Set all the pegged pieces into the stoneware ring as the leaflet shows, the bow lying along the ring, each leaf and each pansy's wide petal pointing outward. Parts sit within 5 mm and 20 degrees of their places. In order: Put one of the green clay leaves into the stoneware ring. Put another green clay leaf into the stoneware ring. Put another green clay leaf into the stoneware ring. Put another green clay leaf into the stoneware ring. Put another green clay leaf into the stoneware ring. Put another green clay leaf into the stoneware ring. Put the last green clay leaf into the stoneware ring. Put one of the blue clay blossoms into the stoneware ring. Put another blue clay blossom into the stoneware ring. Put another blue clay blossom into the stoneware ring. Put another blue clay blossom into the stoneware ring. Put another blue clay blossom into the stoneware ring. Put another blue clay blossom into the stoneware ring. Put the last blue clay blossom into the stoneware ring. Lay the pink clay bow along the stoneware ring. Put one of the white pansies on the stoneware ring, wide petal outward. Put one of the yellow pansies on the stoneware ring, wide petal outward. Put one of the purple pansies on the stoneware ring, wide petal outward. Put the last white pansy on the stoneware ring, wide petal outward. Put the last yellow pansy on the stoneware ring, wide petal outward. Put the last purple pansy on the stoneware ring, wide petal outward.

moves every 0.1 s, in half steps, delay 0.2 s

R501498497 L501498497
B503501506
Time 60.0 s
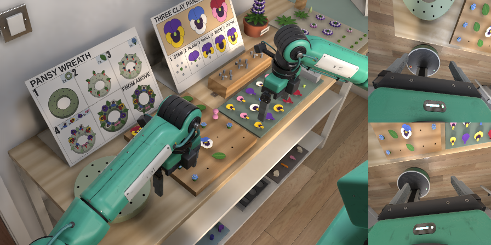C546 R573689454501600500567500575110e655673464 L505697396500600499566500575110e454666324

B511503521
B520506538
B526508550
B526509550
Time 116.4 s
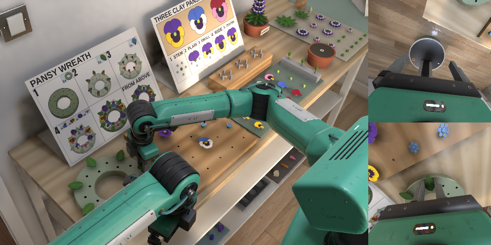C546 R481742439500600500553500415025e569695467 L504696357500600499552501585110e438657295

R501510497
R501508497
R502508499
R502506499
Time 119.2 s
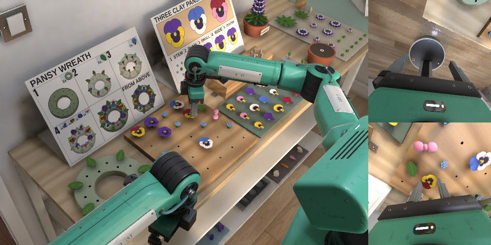C546 R521737500500600500511500401040e609683476 L504696357500600499552501585110e438657294

R520504530500506500500
R510498513
hold
hold
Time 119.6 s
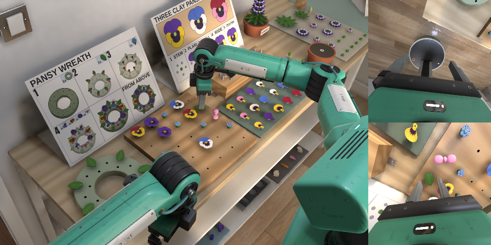C546 R527739510500600499504499400040e613682476 L504696357500600499552501585110e438657294

hold
R502508496
R501520495
R501526495
R500526496
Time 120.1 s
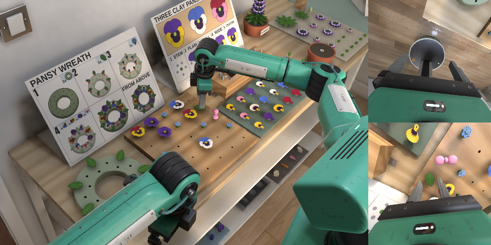C546 R527739510500600500504500400040e613682475 L504696357500600499552501585110e438657294

R501520497
R501514497500500500460
hold
hold
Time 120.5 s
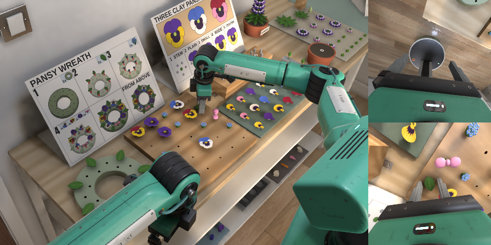C546 R527745510500600500504500400040e613684475 L504696357500600499552501585110e438657294

hold
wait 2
R501488497
R502474496
R502458496
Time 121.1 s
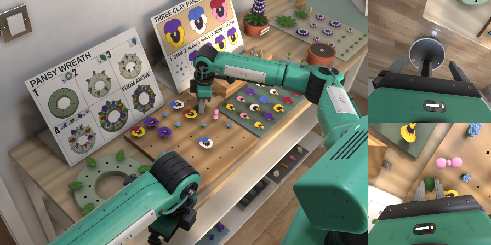C546 R527746510500600500504500400025e613684475 L504696357500600499552501585110e438657294

R500450496
R495450484503490501500
R488458470502476499500
R476470445500454500500
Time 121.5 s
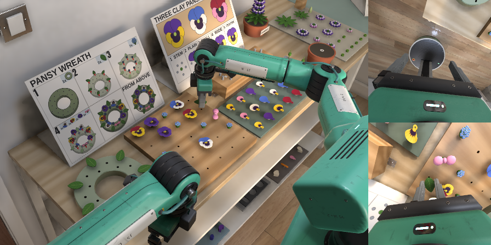C546 R527738510500600500504500400025e614682475 L504696357500600499552501585110e438657294

R465480423500436500500
R456490405500422500500
R452494394500412500500
R449498386500406500500
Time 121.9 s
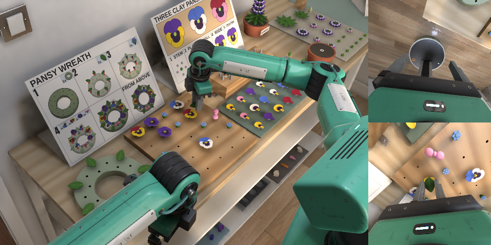C546 R521732497500600501540501408025e612681476 L504696357500600499552501585110e438657294

R449498386500406500500
R449498386500406500500
R449498386500406500500
R450498387499406498500e431512495
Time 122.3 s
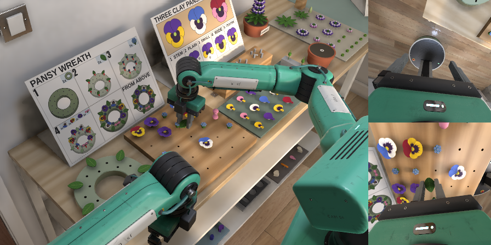C546 R511732474500600501589501454025e605684476 L504696357500600499552501585110e438657294

R448498389500408500500e425510492
R448498389500408500500e421508490
R450498387500406500500
R451496389500408500500
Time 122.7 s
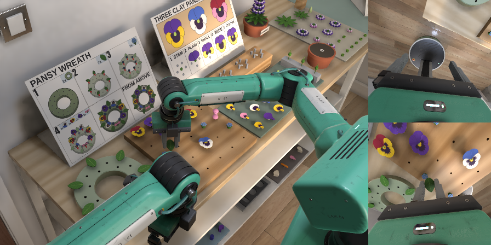C546 R500733451500600500598500521025e591686475 L504696357500600499552501585110e438656294

R451498389500408500500
R456502400500418500500
R463508417500432500500
R474518438500450500500
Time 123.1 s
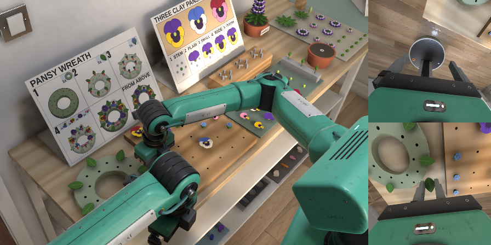C546 R489733428500600500563500578025e573688471 L504696357500600499552501585110e438657295

R482526459500466500500
R493528481500484500500
R499524491501494502500
R501512497
